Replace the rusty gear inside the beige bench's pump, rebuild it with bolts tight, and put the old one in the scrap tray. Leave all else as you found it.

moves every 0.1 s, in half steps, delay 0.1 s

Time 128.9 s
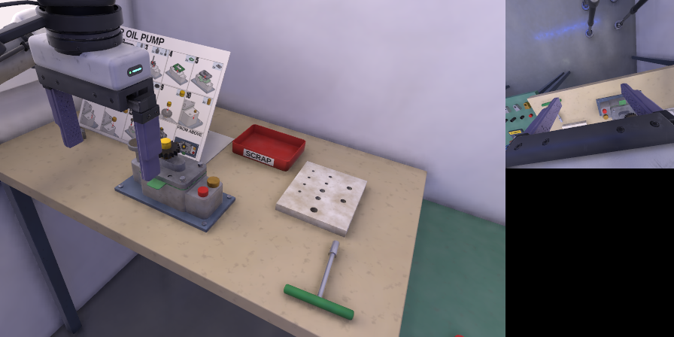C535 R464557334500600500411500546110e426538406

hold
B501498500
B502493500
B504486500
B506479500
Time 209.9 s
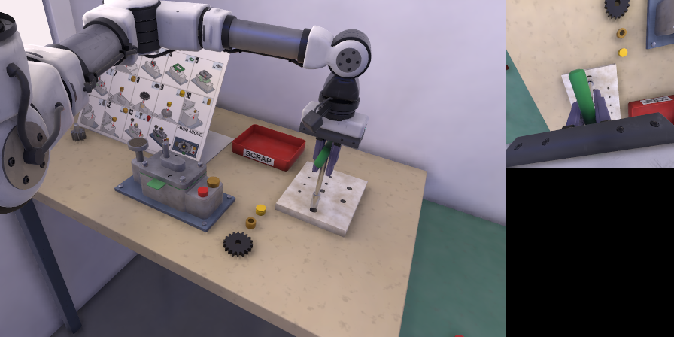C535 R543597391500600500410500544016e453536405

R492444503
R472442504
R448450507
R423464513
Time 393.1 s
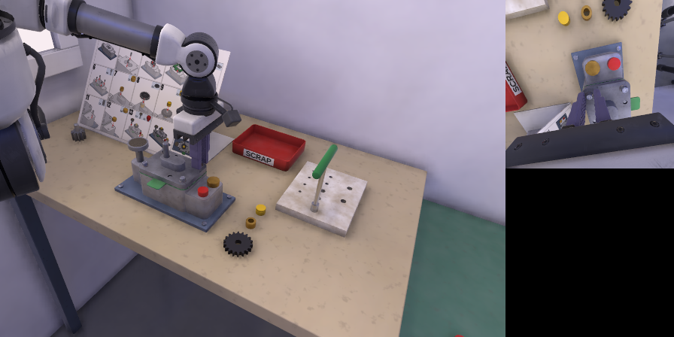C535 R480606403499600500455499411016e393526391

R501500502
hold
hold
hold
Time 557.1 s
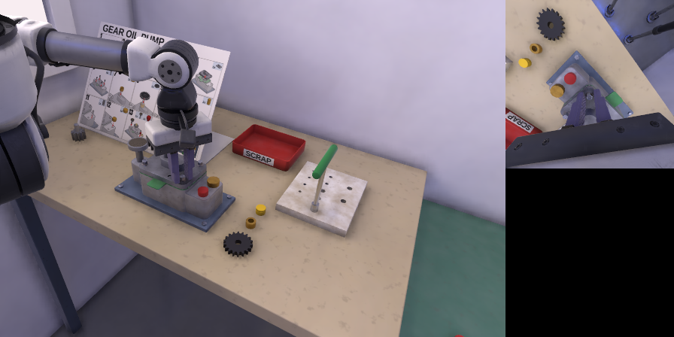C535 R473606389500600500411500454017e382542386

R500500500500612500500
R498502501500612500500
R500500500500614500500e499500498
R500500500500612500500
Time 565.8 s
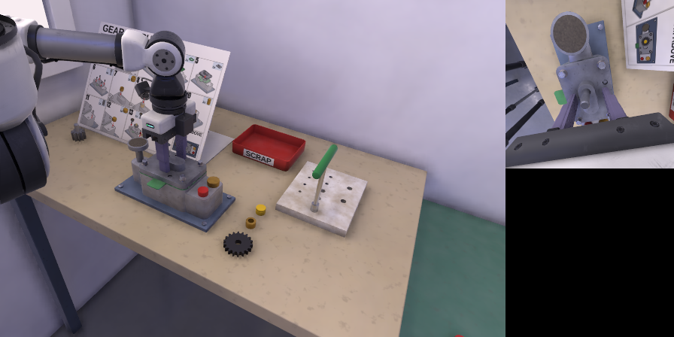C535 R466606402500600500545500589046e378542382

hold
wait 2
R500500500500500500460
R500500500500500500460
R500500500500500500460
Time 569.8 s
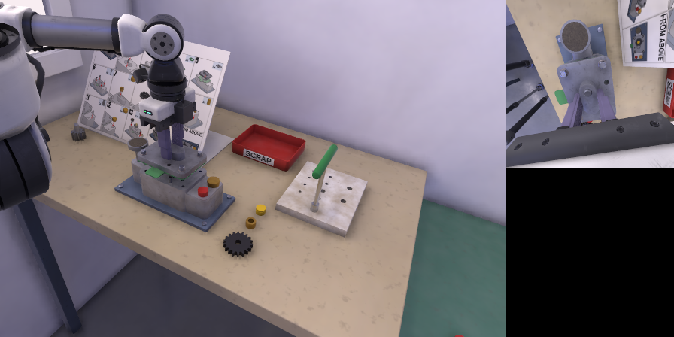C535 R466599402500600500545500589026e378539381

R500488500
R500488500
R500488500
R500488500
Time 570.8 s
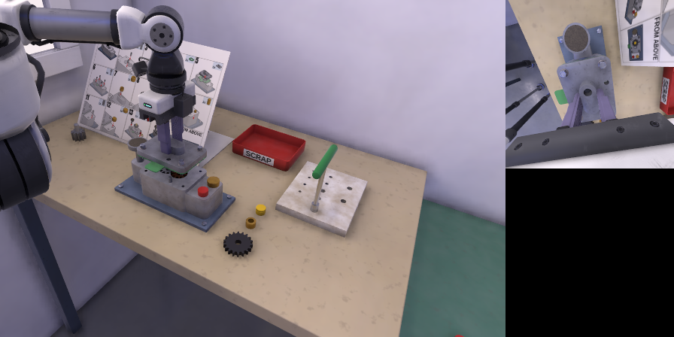C535 R466596402500600500545500589026e378538381

R500488500
R500486500
R500482500
R500480500
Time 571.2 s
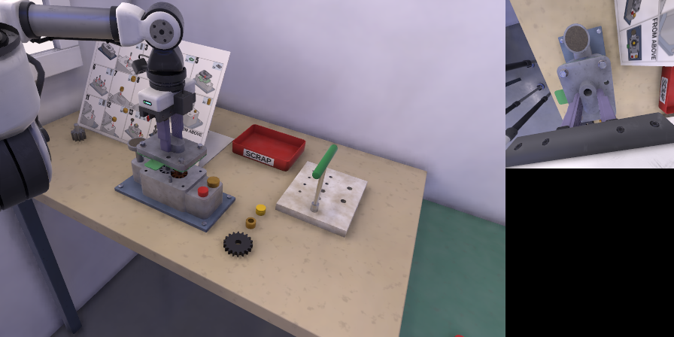C535 R466595402500600500545500589026e378537381

R498478501
R498480501
R500480500
R502480499
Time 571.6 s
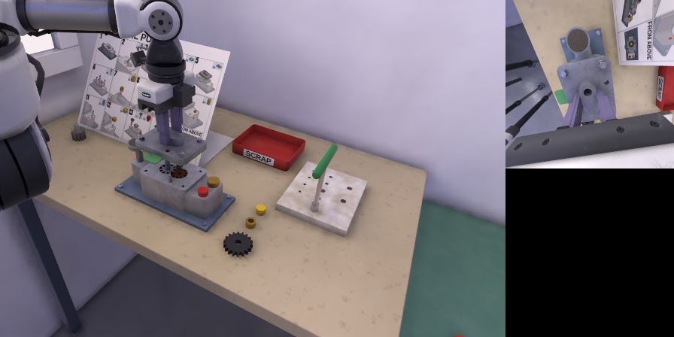C535 R465591402500600500545500589026e378535380

R501480497
R499480498
R500482500
R503482501
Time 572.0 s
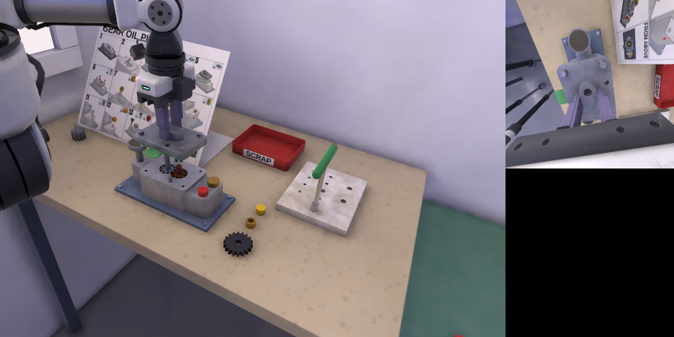C535 R466588402500600500545500589026e378533380

R503478501
R504472502
R517478508
R534488517
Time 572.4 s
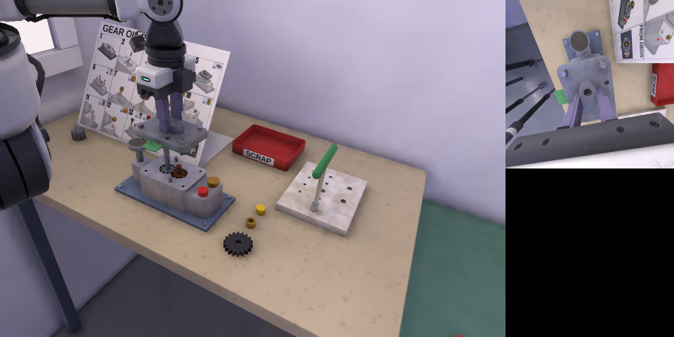C535 R466583402500600500545500589026e379531380

R548496524
R555500527e549502540
R561500526
R564502524
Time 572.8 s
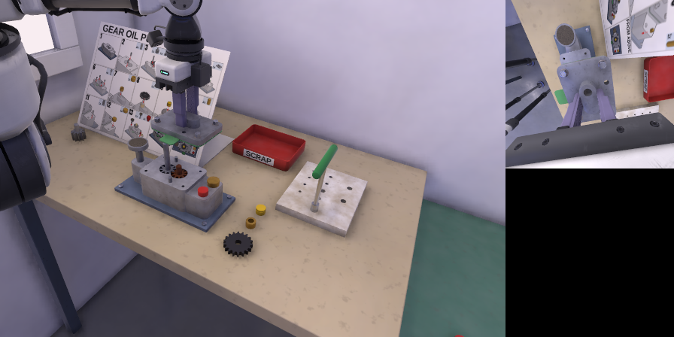C535 R475582406499600500545500589026e387530387

R564502524
R562504525
R559504527
R557504528
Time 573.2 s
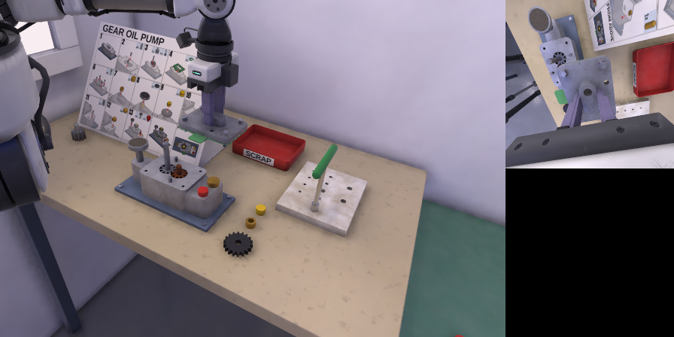C535 R487584411499600500545500589026e399530395

R556502526
R555504524
R544516522
R530534519
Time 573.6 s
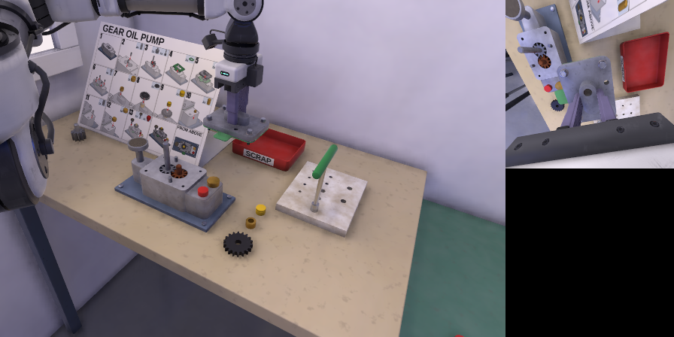C535 R499585417499600500545500589026e411530400

R520548513
R514556508
R510560505e510538508
R509560506
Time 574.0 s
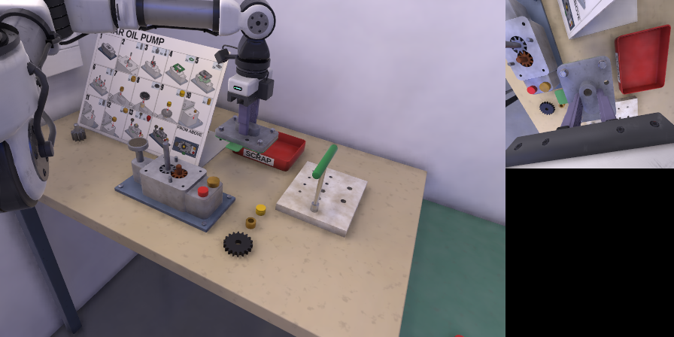C535 R504594420500600500545500589026e416534402

R505560504
R501558502
R500554500
R502548499
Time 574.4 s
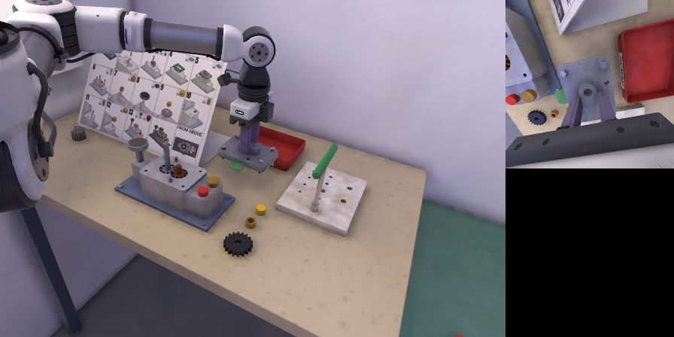C535 R505607421500600500545500589026e417542403

R500540500
R500530500
R500520500
R500510500
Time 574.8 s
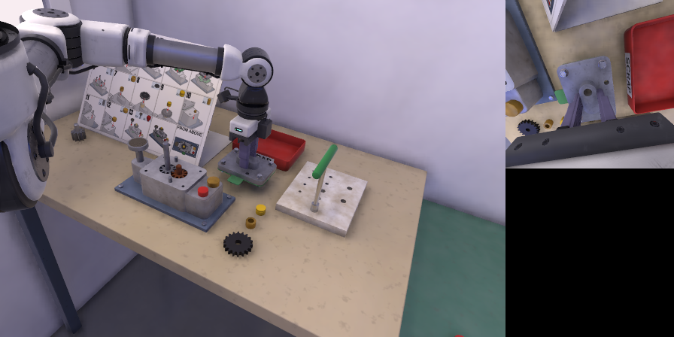C535 R506616421500600500545500589026e418546404

R498504501
hold
hold
R500496500
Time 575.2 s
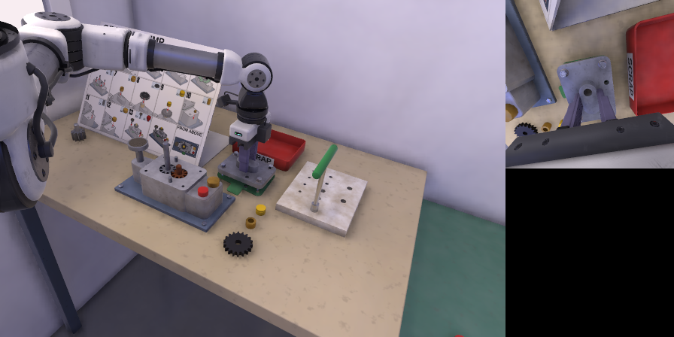C535 R506619421500600500545500589026e418547404

hold
R502500499
R503506501
R502508499
R502506499
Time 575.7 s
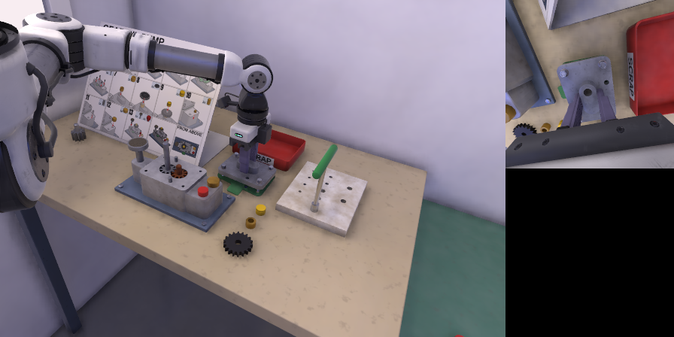C535 R506620421500600500545500589026e418548404

R499504498
R500504500
R500504500
R500504500
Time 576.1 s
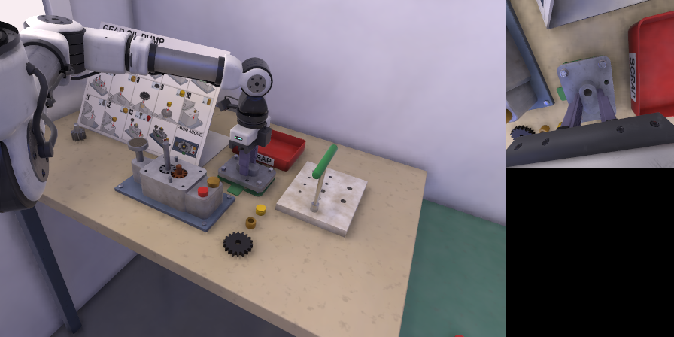C535 R506621421500600500545500589026e418548404

R499504498
R499506498
hold
R499502498
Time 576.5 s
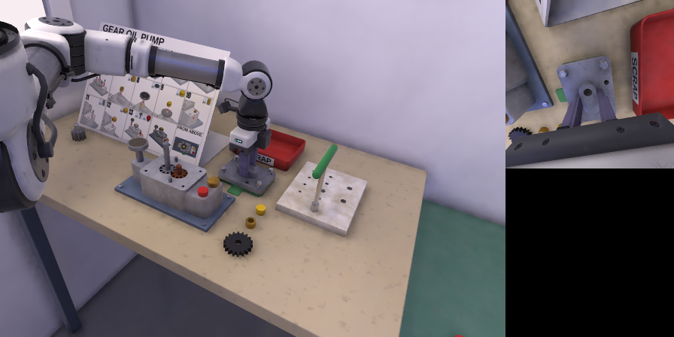C535 R506623421500600500545500589026e418549404

R500500500
R500502500
R500502500
R502502499
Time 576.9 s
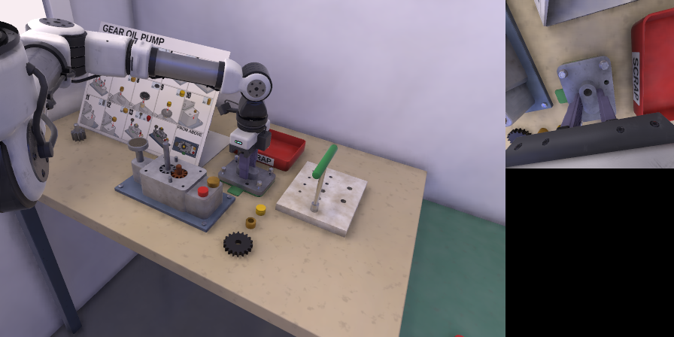C535 R506624421500600500545500589026e419550404

hold
R500500500
hold
hold
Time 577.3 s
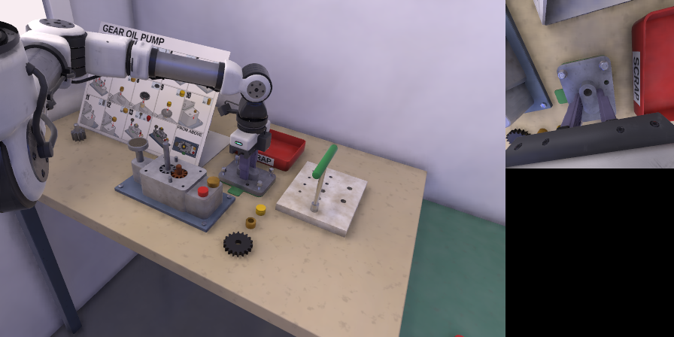C535 R506624421500600500545500589026e419550404

R499498498
R499496498
R498494501
R499490503
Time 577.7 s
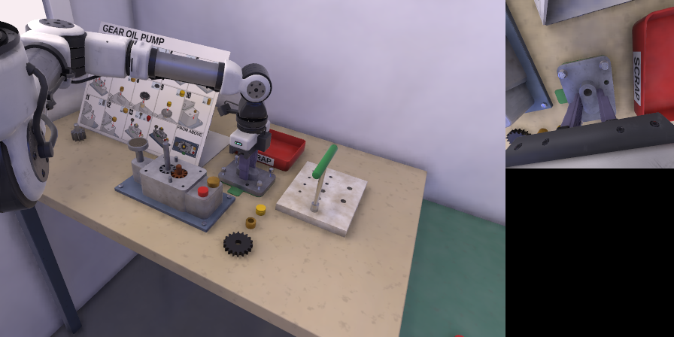C535 R506624421500600500545500589026e418550404

R501488502
R500486500
R499486498
R497486499
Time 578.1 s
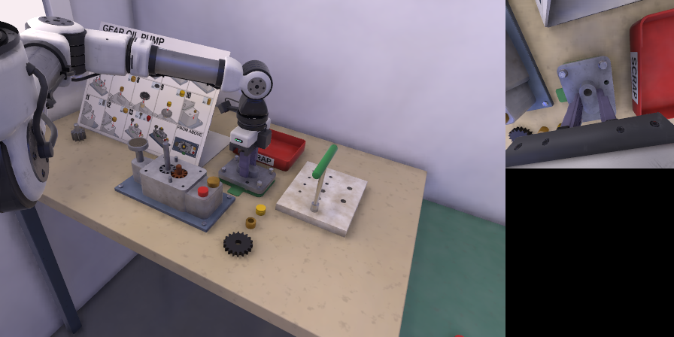C535 R506622421500600500545500589026e419549404

R499486498
R499484498
R501480497
R499480498
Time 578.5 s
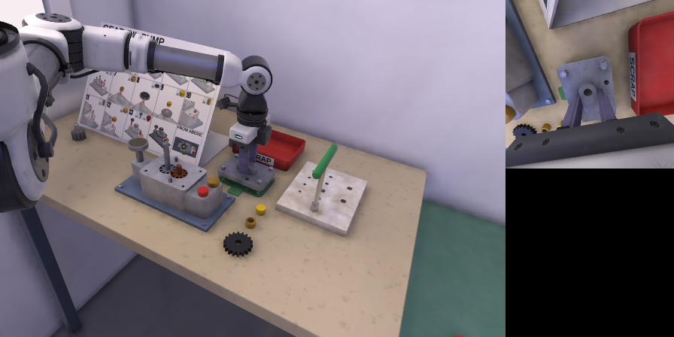C535 R506620421500600500545500589026e418548404

R500482500
R500484500
R503486501
R503490501
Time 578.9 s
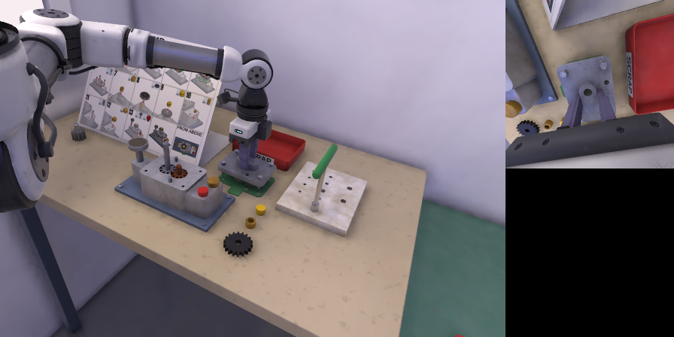C535 R506616421500600500545500589026e418546404

R500494500
hold
hold
hold
R501490502
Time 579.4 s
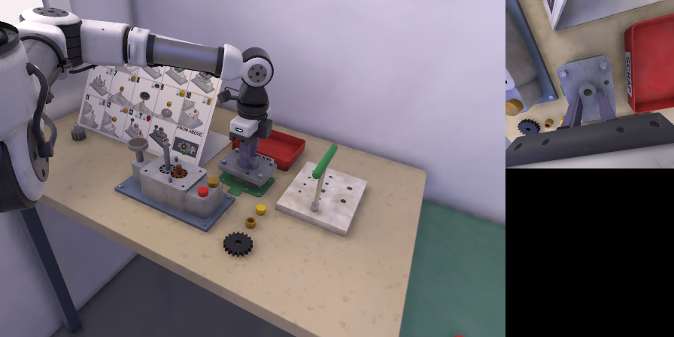C535 R506616421500600500545500589026e418545404

R501480502
R503466501
R504456500
R504442500
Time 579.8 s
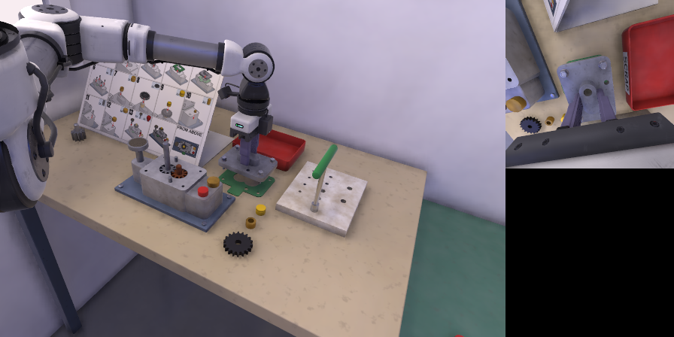C535 R506614421500600500545500589026e418544404

R500430500
R493418497
R483412496e483464492
R470412490
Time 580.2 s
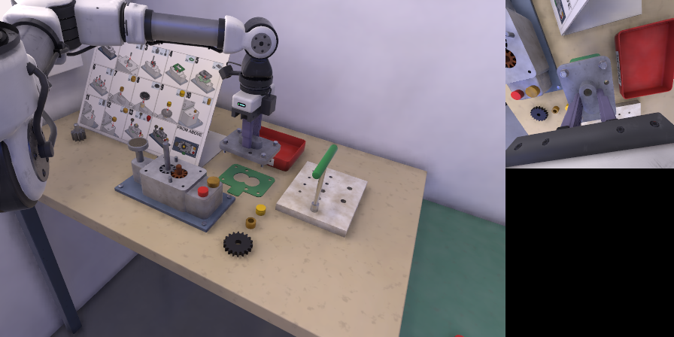C535 R506599421500600500545500589026e418537403

R458422486
R442438482
R427458482
R414476483
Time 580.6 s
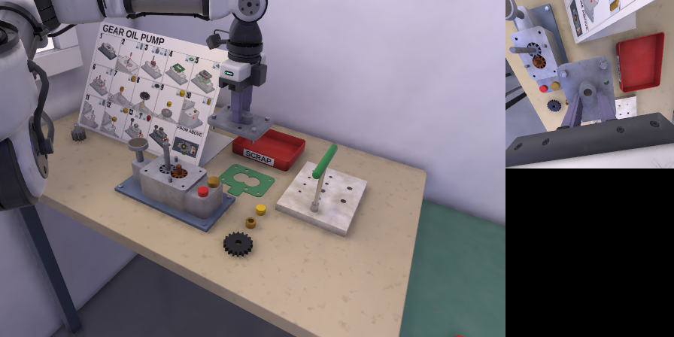C535 R498584418500600500545500589026e410530400

R407488483
R403494485
R402494486
R403492487e417514443
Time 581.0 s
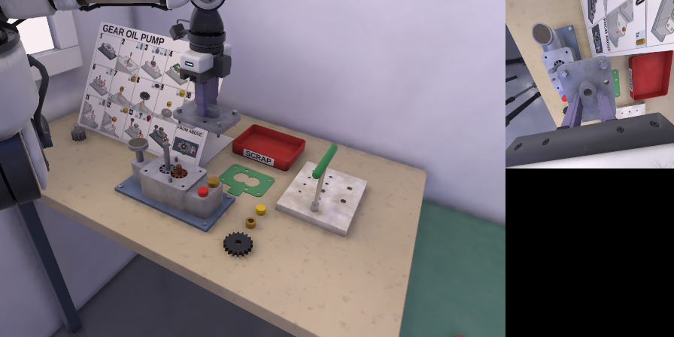C535 R480581415500600501545500589026e393529391

R403492492
R406496500
R408500508
R408504515
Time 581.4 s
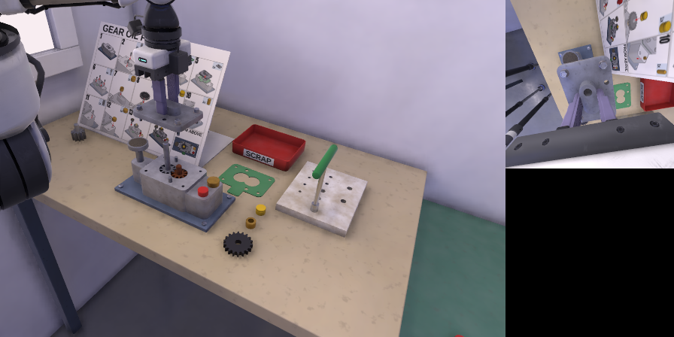C535 R462580413500600501545500589026e377531379

R407504518
R408504522500500500500
R409504524
R407504525
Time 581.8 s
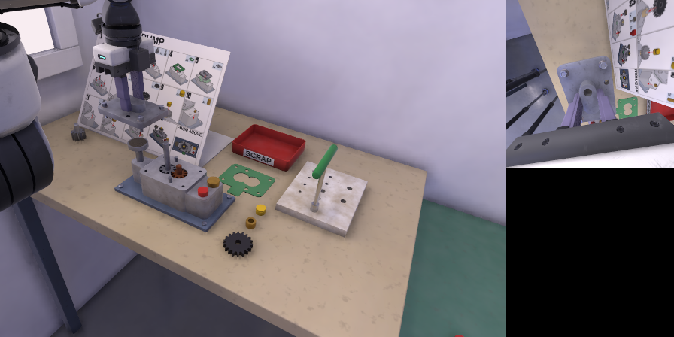C535 R441581416500600500546500589026e366534367

R409506524
R418520523e476524461
R431538517
R449562513
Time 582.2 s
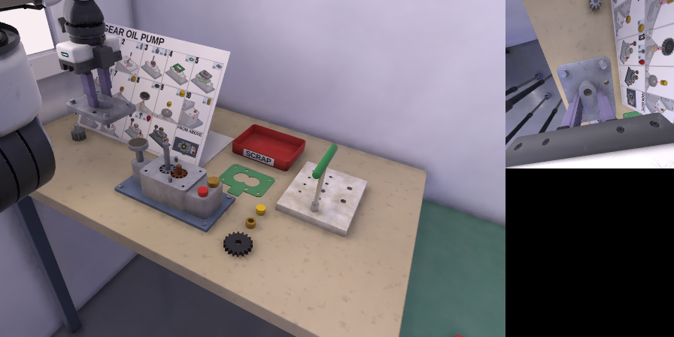C535 R423584421500600500546500589026e360538357

R466576509
R478588507
R483588503
R491582501
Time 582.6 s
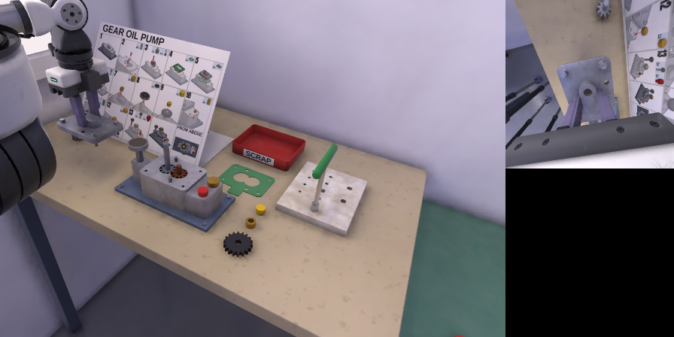C535 R415599424500600500546500589026e358546354

R497572499
R501558497
R501544497
R501528497
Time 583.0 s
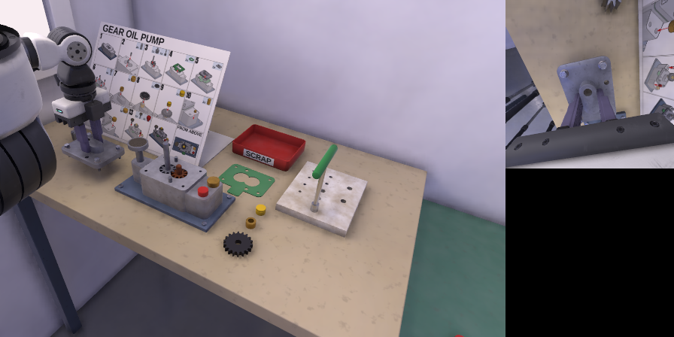C535 R413615424500600500545500589026e358553353

R501516497
hold
hold
hold
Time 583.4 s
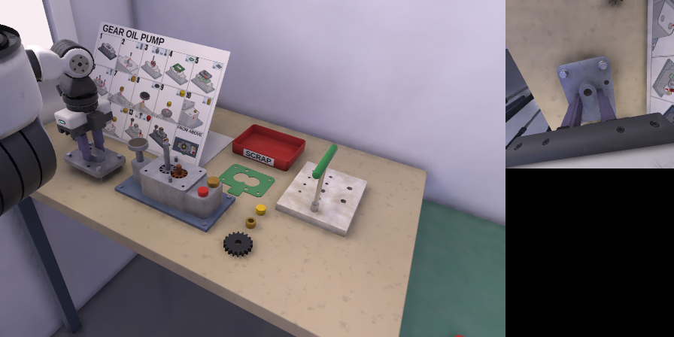C535 R413620423500600500545500589026e358556352

hold
R500498500
R500502500
R500506500
R501508497e501514497
R501508497
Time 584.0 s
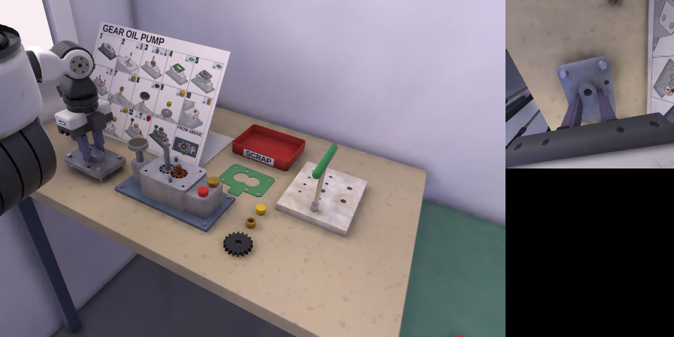C535 R413620423500600500545500589026e358556352

R500506500
R498506501
R500506500
R500506500
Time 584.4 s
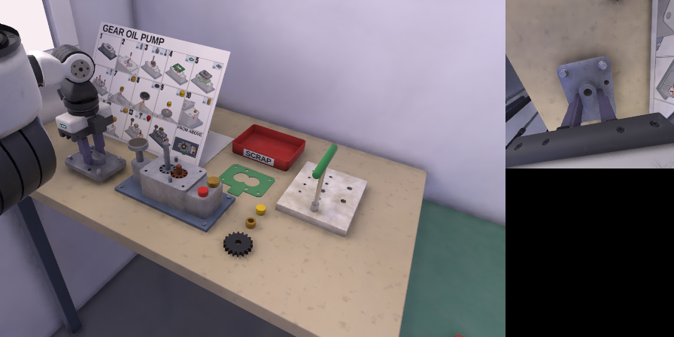C535 R413622423500600500546500589026e358558352

R500504500
R502504499
R502502499
R500500500
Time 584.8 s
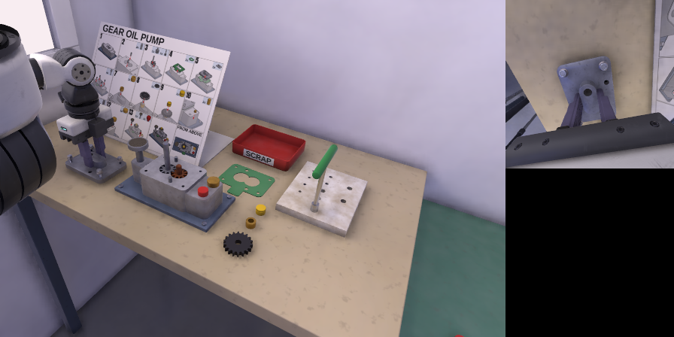C535 R414624423500600500545500589026e358559352

R498500501
R500500500
R500500500
R500500500
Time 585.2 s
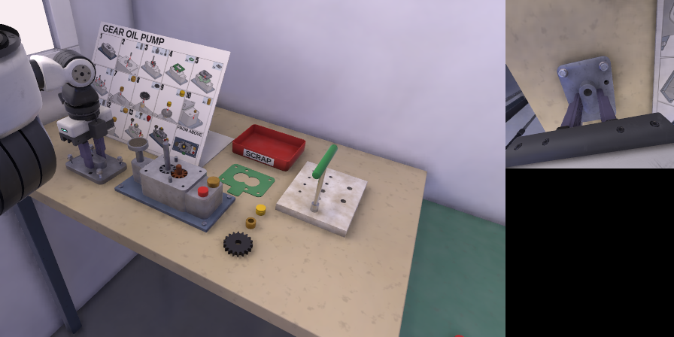C535 R413624423500600500546500589026e358559352

R500502500
hold
hold
R500498500
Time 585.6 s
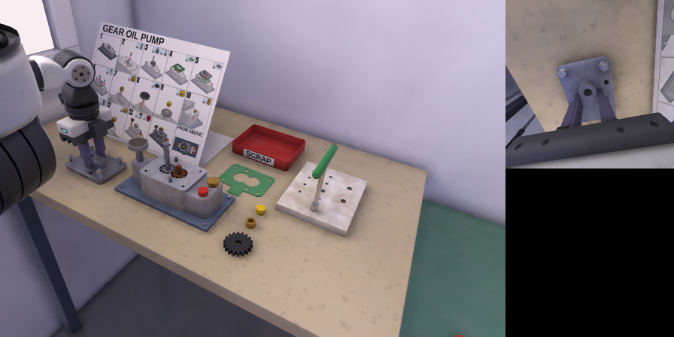C535 R414625423501600500546500589026e358559352

hold
hold
R500498500
hold
hold
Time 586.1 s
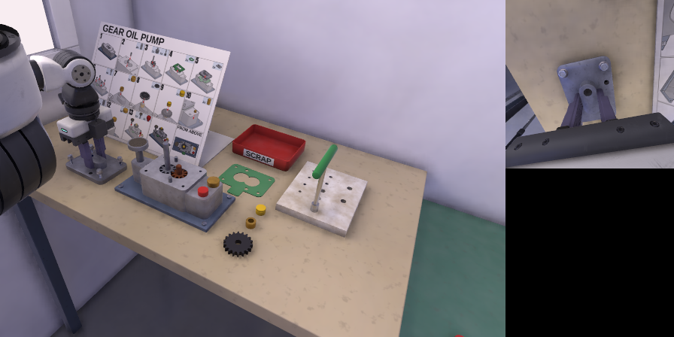C535 R414624423500600500545500589026e358559352

hold
R499502498500500500518
hold
hold
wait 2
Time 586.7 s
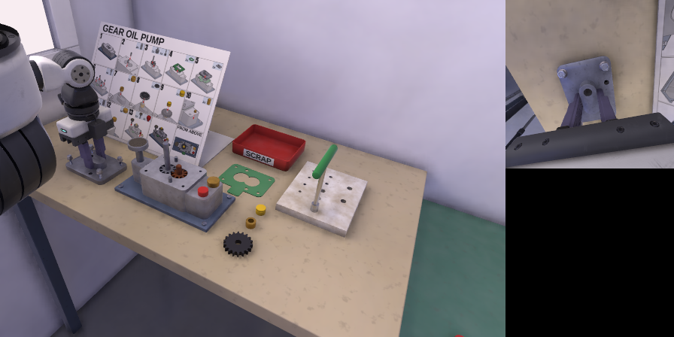C535 R414625423501600500545500589032e358559352

hold
hold
hold
R500494500
R500486500501500502500
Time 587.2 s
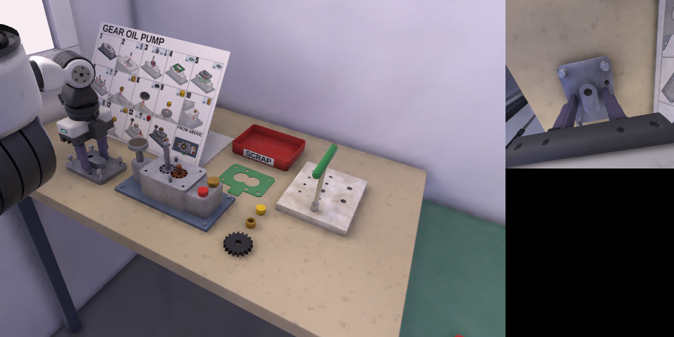C535 R413625423500600500545500589044e358559352

R500472500
R500460500500502500500
R504444500500506500500
R510432496500516500495
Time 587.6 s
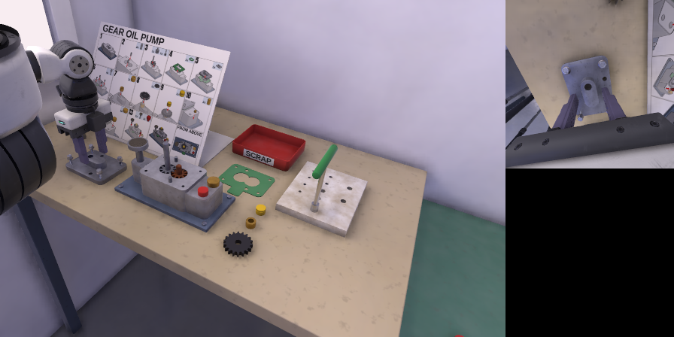C535 R413620423500600501546500589044e358557352

R522426491500548500500
R536424487498580501492
R545424486498598501500
R550428485500602500491
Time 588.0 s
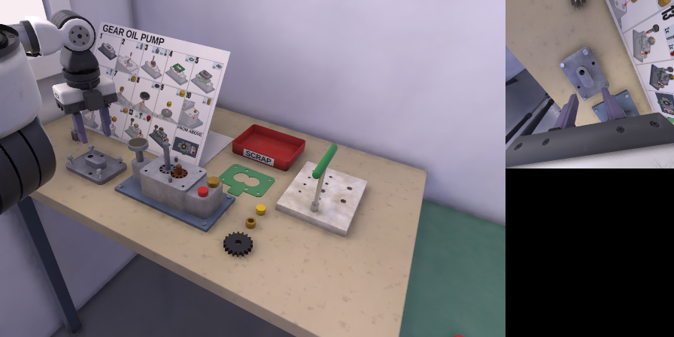C535 R419603421499600501577500564037e358548354

R556448480499604498500e513488525
R560468475499606498500
R563486473499606498500
R563492473500604500497
